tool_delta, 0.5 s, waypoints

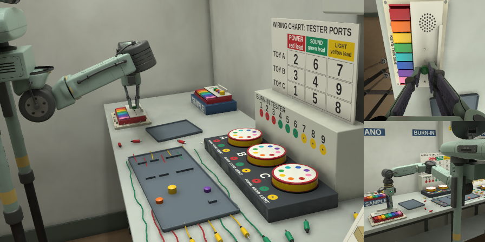R -256 443 1642, -1 100 -1, 97 1 24, 18. Base. Camera 522, -3 31 95, 100 9 0

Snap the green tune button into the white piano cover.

R547501504499501500492
